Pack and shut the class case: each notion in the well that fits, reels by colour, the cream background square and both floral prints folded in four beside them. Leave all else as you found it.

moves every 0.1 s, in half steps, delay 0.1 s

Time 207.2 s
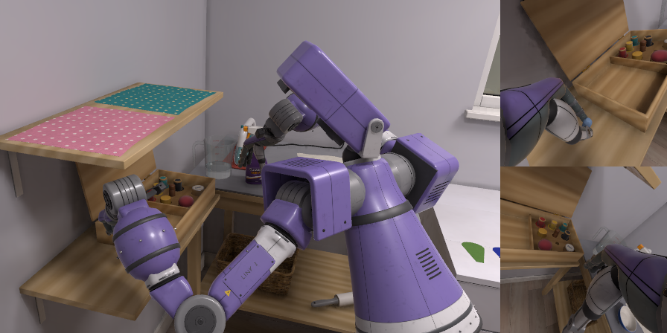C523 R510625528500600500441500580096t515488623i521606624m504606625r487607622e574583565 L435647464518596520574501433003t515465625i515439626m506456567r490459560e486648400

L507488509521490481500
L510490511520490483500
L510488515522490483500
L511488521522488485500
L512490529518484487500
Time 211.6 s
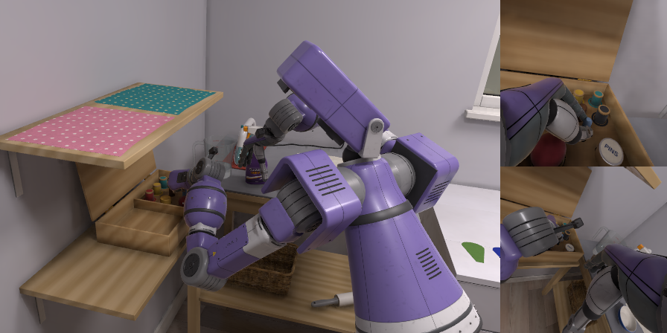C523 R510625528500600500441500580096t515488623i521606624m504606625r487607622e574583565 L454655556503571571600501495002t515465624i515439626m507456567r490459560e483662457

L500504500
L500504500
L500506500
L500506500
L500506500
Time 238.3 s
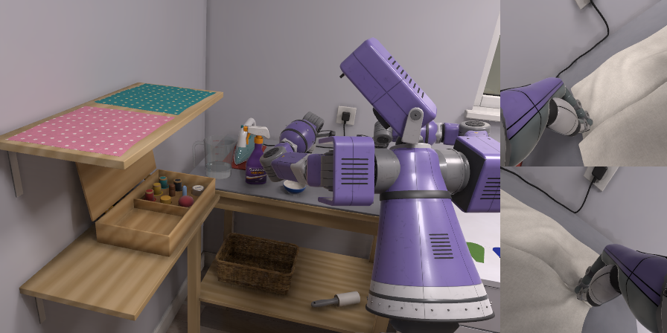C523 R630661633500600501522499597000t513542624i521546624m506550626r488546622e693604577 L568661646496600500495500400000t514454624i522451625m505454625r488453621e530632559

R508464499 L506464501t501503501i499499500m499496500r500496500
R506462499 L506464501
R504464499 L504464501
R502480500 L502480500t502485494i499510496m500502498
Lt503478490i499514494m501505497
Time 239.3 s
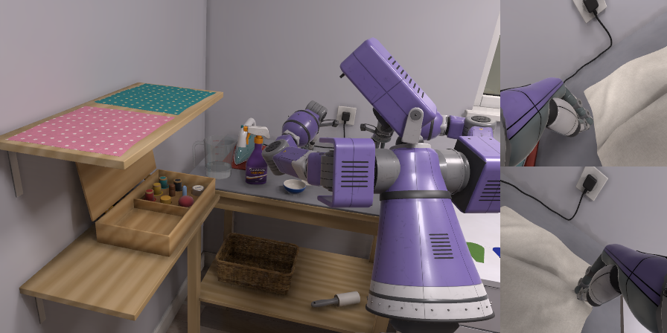C523 R631651633500600501523499597000t513542624i521546624m506550626r488546622e695599576 L569652646496600500495500400000t514452623i523450625m504451625r488449621e531627562

Lt504482491i496512494
Lt503485493i497511495m501505497
Lt505487494i501512495m501505497
Lt505481491i500515493m501507496
Lt505478489i498516492m501508496
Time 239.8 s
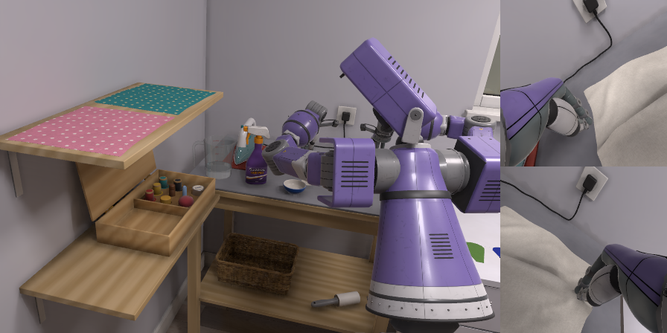C523 R631651633500600501523499597000t513542624i521546624m506550626r488546622e695599576 L569652646496600500495500400000t513451622i522450625m503450625r488449621e531627562

Lt505478488i497517492
Lt506478488
Lt506478489m502508496
Lt505481490i497513494
hold
Lm501508496
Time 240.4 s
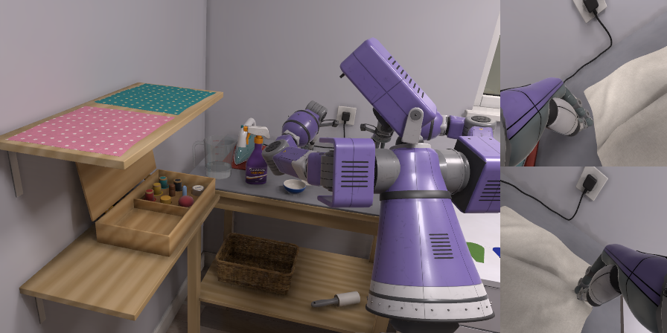C523 R631652633500600501523499597000t513542624i521546624m506550626r488546622e695599576 L569652646496600500495500400000t513450622i521451625m504449625r488449621e531627562

Lt506480489i499514493
Lt507480490
Lt506480490
Lt505479489i496512494m501509495
Lt504480490i495510495
Lt504482490
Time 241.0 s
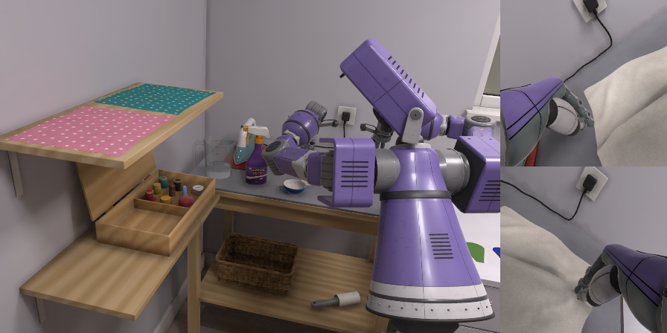C523 R631652633500600501523499597000t513542624i521546624m506550626r488546622e695599576 L569652646496600500495500400000t514448621i524454624m503449625r488449621e531627562

Lt504485492i496509495m502507496
Lt503492495i495506497m501503498
Lt503488493i495509496m501504498
Lt505483489i497515493m501506497
Lt505485491i497514493m501505498
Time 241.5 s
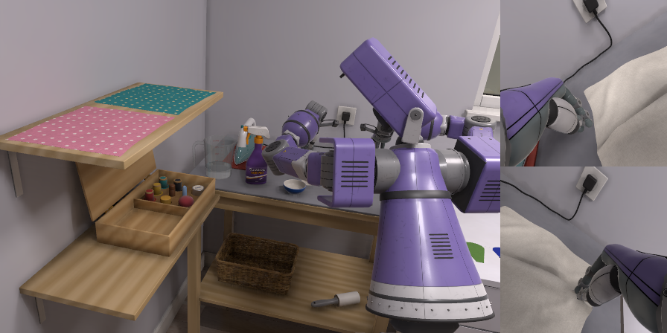C523 R631652633500600501523499597000t513542624i521546624m506550626r488546622e695599576 L569652646496600500495500400000t514442618i522454624m504454623r488449621e531627562

Lt503491495i496509496m501503499
Li498510495
Lt504492496i497509495
Lt501504503i496502499m500499501
Lt504489494i498511494m501504498
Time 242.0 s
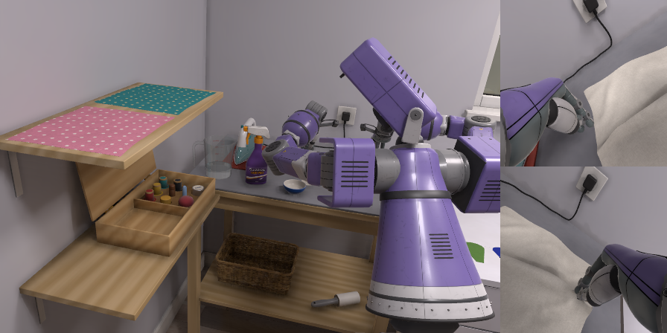C523 R631652633500600501523499597000t513542624i521546624m506550626r488546622e695599576 L569652646496600500495500400000t514441618i522454624m504454623r488449621e531627562

Lt505486492i499513494m501503499
Lt505489494i499511495m501502499
Lt505485491i499513494m500502499
Lt504490494i498510495m500501500
Lt504492495i497509495m500501500
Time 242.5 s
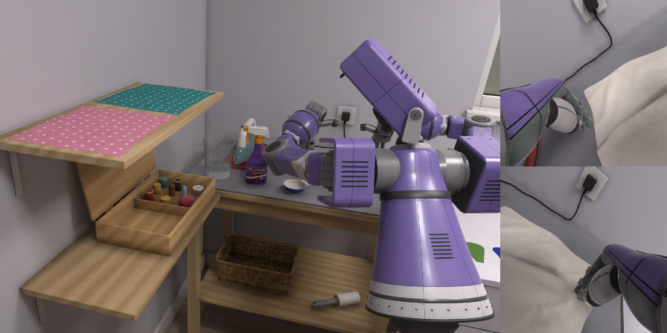C523 R631652633500600501523499597000t513542624i521546624m506550626r488546622e695599576 L569652646496600500495500400000t514441618i522454624m504456622r488449621e531627562

Lt504494497
Lt505487493i499512494m501502500
Lt507482489i500514493m501502500
Lt507483490i500513493
Lt505488493i498510495m500501500
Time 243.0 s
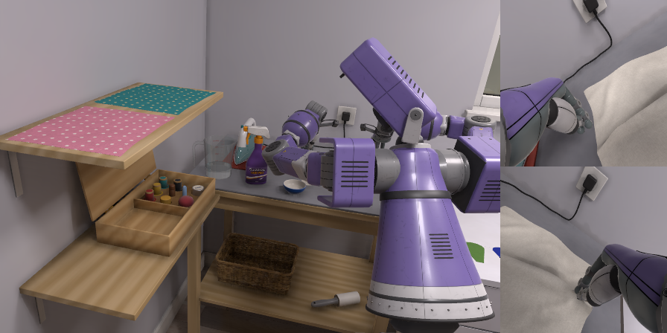C523 R631652633500600501523499597000t513542624i521546624m506550626r488546622e695599576 L569652646496600500495500400000t513442618i521456623m505457621r488449621e531627562

Lt504487492i498511494
Lt505486491i498511494
Lt504488493i498510495
Lt505488493i498510495
Lt505487493
Lt505488493
Lt505489494
Lt505490494i499509495m500500501
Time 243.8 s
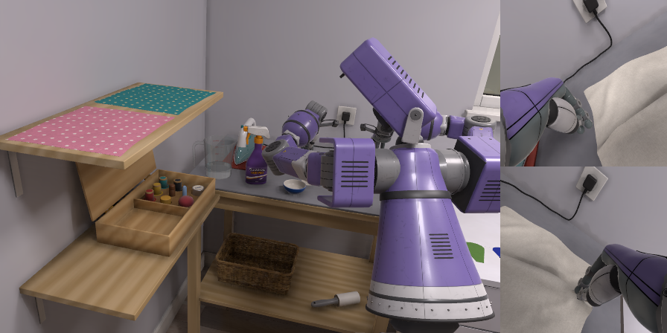C523 R631652633500600501523499597000t513542624i521546624m506550626r488546622e695599576 L569652646496600500495500400000t513441618i521456623m504457621r488449621e531627562

hold
Li499510495
Lt507486492i500511495m500500501
Lt506495497i500505498m500494502r499495501
Lt503521506i501482504m499479505r499484502
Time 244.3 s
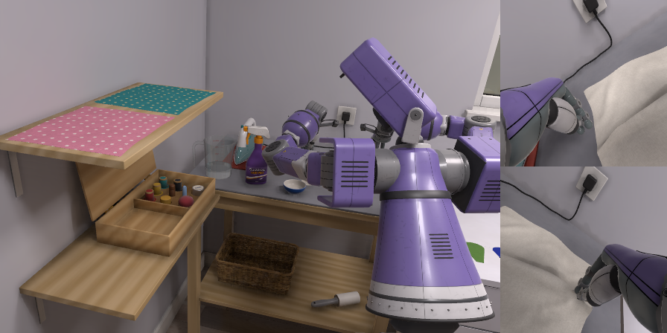C523 R631652633500600501523499597000t513542624i521546624m506550626r488546622e695599576 L569652646496600500495500400000t513441618i521456623m504457621r488449621e531627562

Lt500541508i503463504m497462506r500473501
Lt500548508i502458503m498460506r500472500
Li501462504m499461508r501481499
Lt499547510i500467503m498466508r500489499
Lt499546511i500468504m500468509
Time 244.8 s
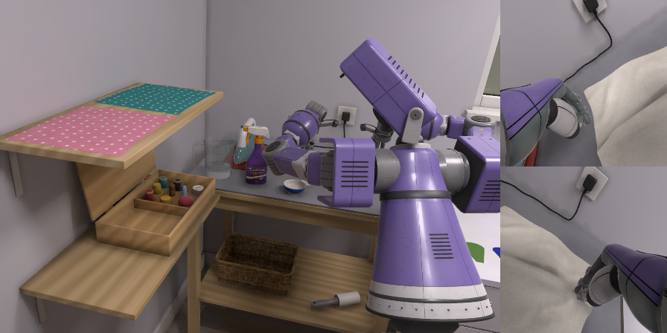C523 R631652633500600501523499597000t513542624i521546624m506550626r488546622e695599576 L569652646496600500495500400000t513452619i522438624m503436622r487417622e531627562

Lt502523501i499488500m501488501
Li499496500
hold
hold
hold
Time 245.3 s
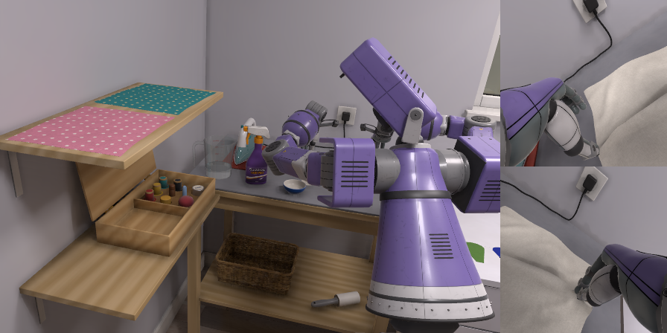C523 R631652633500600501523499597000t513542624i521546624m506550626r488546622e695599576 L569652646496600500495500400064t515492625i521414626m504413626r487413622e531627562

L502502500
L506506497500502498500
L509510495499504496500
L509514493499504496500
L509520493501504496500
L511526494
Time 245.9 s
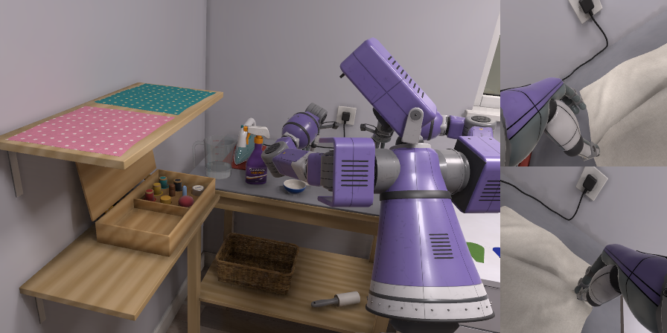C523 R631652633500600501523499597000t513542624i521546624m506550626r488546622e695599576 L571654645498600500493500400064t515492625i521414626m504413626r487413622e531628561

L509528495500502498500
L509530495
L505528495500500498500
L504528497
L502526498
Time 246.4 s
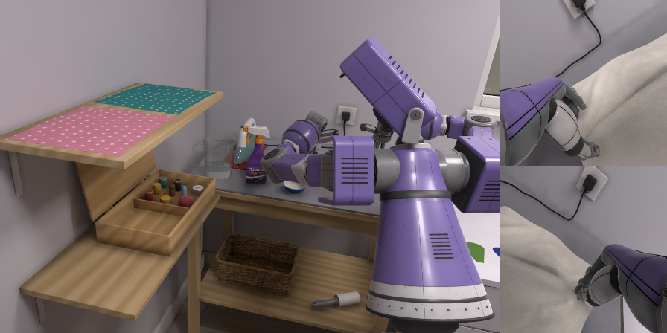C523 R631652633500600501523499597000t513542624i521546624m506550626r488546622e695599576 L573662644500600500492500400064t515492625i521414626m504413626r487413622e531633559

L502520500
L502514500
L502510498
L500506498
Le496494501
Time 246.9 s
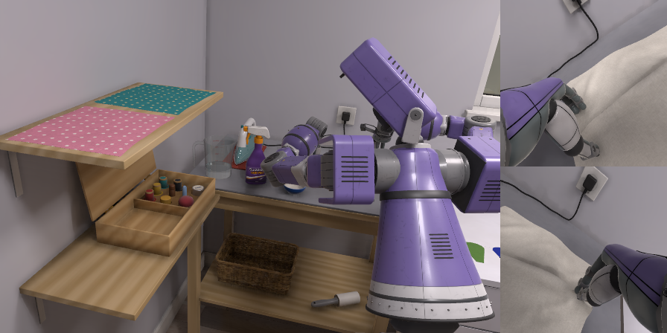C523 R631652633500600501523499597000t513542624i521546624m506550626r488546622e695599576 L574666643500600500491500400064t515492625i521414626m504413626r487413622e531636558

hold
hold
hold
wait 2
L500504500
L500506500
